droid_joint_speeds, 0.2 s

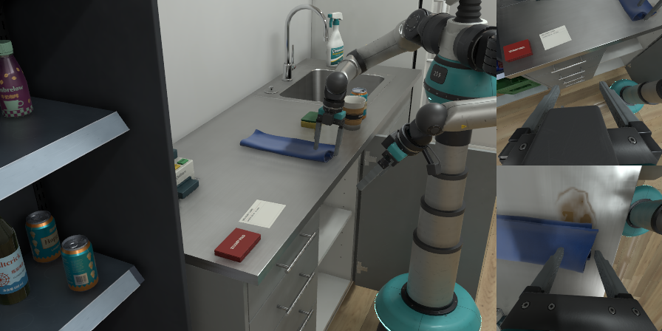R joints 26 56 -47 124 51 -92 10, 319 -215 942, 11 -4 -99, -69 72 -10, 61. L joints 93 79 -104 108 111 -50 -41, 410 239 1074, 28 -52 -81, -87 -50 2, 80. Torso joints 373. Camera 1010 1239 1677, -25 -86 -44, -96 29 -3

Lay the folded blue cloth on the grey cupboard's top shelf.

[-0.11, -0.08, -0.11, -0.16, -0.19, 0.17, -0.03, 0.24, 0.00, 0.00, 0.00, 0.00, 0.00, 0.00, 0.00, 0.00, 0.000]
